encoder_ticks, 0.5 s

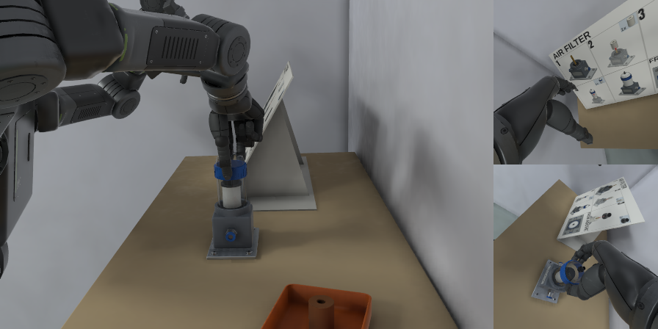R joints 150 53 -130 110 -46 51 152, 458 -175 140, 0 0 -100, 40 91 0, 47, tips 13 16 124, 24 78 125, 6 78 125, -10 43 56, -22 42 51. L joints 93 50 -31 102 67 -115 33, 503 320 238, 0 0 -100, -100 0 0, 96, tips 15 12 123, 21 -106 124, 4 -106 125, -13 -107 122, -28 -104 102. Torso joints 179. Base. Camera 309 -964 357, 21 94 -26, 97 -23 -4
3760,2653,570,3294,1521,2627,3779,47,13,16,124,24,78,125,6,78,125,-10,43,56,-22,42,51,3103,2620,1692,3212,2805,738,2420,96,15,12,123,21,-106,124,4,-106,125,-13,-107,122,-28,-104,102,179,0,0,2048

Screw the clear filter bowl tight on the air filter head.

3760,2654,570,3295,1522,2629,3780,64,14,7,124,24,86,125,7,88,125,-10,41,62,-21,39,54,3103,2620,1692,3211,2805,738,2420,96,15,12,123,21,-106,124,4,-106,125,-13,-107,122,-28,-104,102,179,0,0,2048
